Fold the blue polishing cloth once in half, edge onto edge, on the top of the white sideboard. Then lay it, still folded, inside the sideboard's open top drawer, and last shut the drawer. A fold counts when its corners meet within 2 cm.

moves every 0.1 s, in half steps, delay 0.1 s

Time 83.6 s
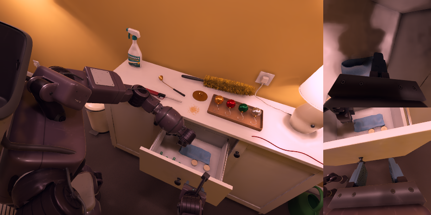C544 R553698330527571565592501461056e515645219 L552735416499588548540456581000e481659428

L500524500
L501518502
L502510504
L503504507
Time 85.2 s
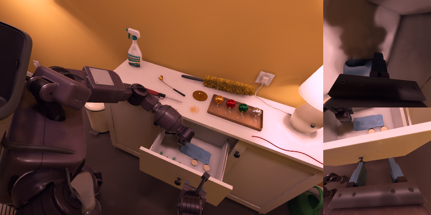C544 R553698330527571566592501461056e515645219 L549733416502590543536459584000e477658436

L467478475487492490500
L470480476487492490500
L481488487490496493500
hold
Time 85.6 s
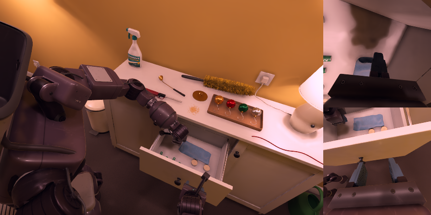C544 R553698330527570566592501461056e515645219 L543728411507594535529465589000e472658443

hold
hold
R502504504 L492458492501508502514
R502506505499500498500 L484416488501516502527
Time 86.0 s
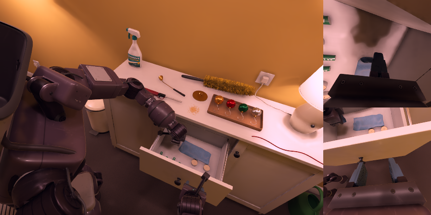C544 R553698330527571566592501461056e515645219 L542727411508594534529465589000e472656445

R502506505 L480394489499518503500
R502510505 L479394492498520505540
R503510507500502500500 L479388498498522505500
R503508512 L479382503496522506533
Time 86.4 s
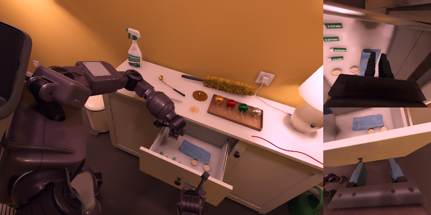C544 R554700331528570565592500461056e515648220 L538705408511594532543467584026e470644454

R506504519 L472384510497524508500
R513502529 L464394518497524508513
R517502538 L452406530495524509500
R519500542 L442414541496522511509
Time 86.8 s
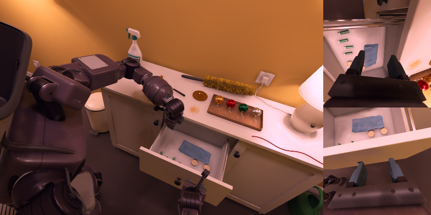C544 R556701336528570565592500460056e518652226 L531681411512595528558471576061e464631464

R521498548e531504545 L435420546496522511500
R528498558e537500554 L440430546496522511500
R533500569e535512563 L461456530497514508500
R535500574e533518571
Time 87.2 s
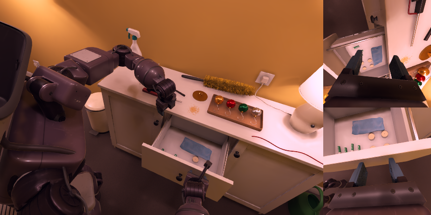C544 R560700348528571565592499461056e524654237 L518665420510597523571477566070e453621473

R538500581e539502579
R539500588e540498585
R540500591e539494592
R541500593e536488596 L500500500
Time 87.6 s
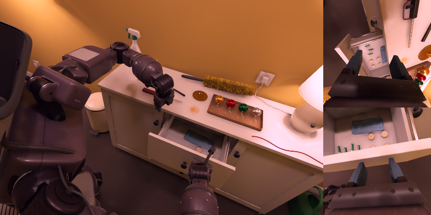C544 R568701366528571565592499461056e533654255 L517664420509597523572478565070e453621473

R541500593e528488597
R539500588e525480596
R536500580e519480592
R536500576
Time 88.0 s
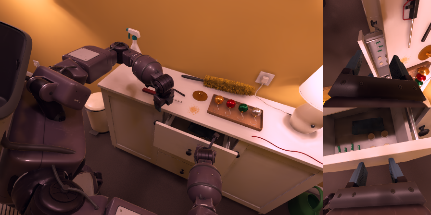C544 R577701386528571565592499461056e538650277 L517664420509597523572478565070e453621473

R531500570
R528500564
R524500555
R518500540
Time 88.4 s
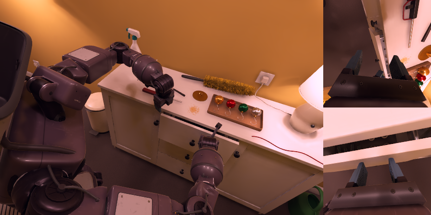C544 R583700401528570565592499461056e537649293 L517664420509597523572478565070e453621473

R499496498
R482490455
R474482431
R468476429 L500500500
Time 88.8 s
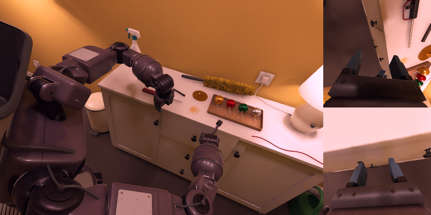C544 R582699398529571565592499460056e539648285 L517664421509597523572478565070e453621473

R467470429e507478412
R469472430e506468419
R481482456
hold
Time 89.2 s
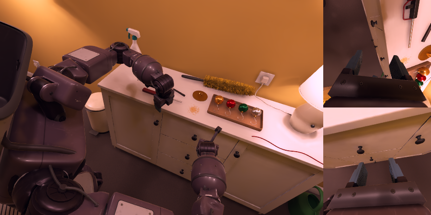C544 R575693382529570565592499460056e540643270 L517664420509597523572478565070e453621473

R497500499
hold
hold
R500498500
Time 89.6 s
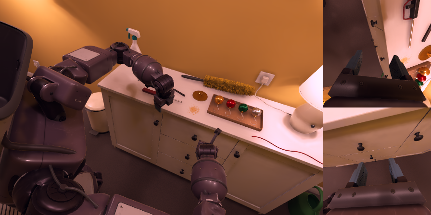C544 R575693382529571565592499460056e540643269 L517664420509597523572478565070e453621473

hold
hold
hold
hold
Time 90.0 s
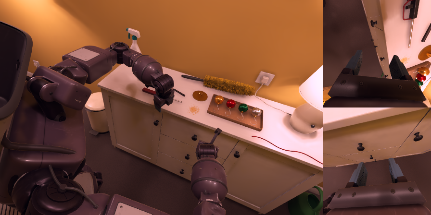C544 R575693382528571565592499460056e540643269 L517664421509597523572478565070e453621473

hold
hold
hold
hold
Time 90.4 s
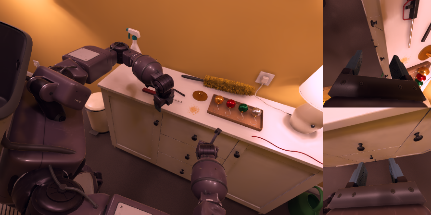C544 R575693382528571565592499460056e540643269 L517664421509597523572478565070e453621473

hold
hold
hold
hold
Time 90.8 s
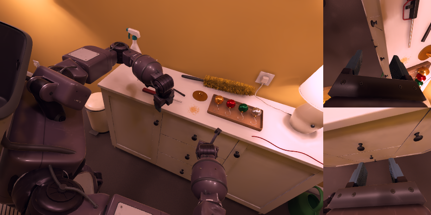C544 R575693382528571565592499460056e540643269 L517664421509597523572478565070e453621473

done
